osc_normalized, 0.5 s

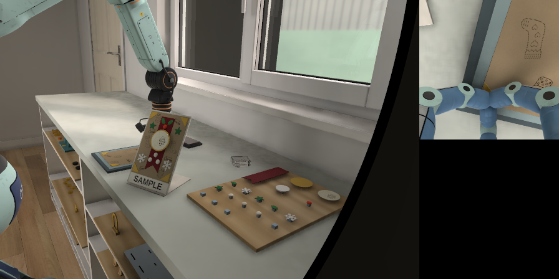R 465 102 10, 0 0 -100, 20 98 0, 0, tips 0 -6 133, 6 3 133, -7 3 133. Base. Camera 60 -741 373, 55 78 -31, 83 -56 4

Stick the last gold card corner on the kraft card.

[0.006, 0.001, 0.060, -0.012, 0.000, -0.028, 1.00, 0.000, -0.071, 0.017, 0.069, 0.038, 0.029, -0.067, 0.041, 0.029, 0.000, 0.000, 0.000]
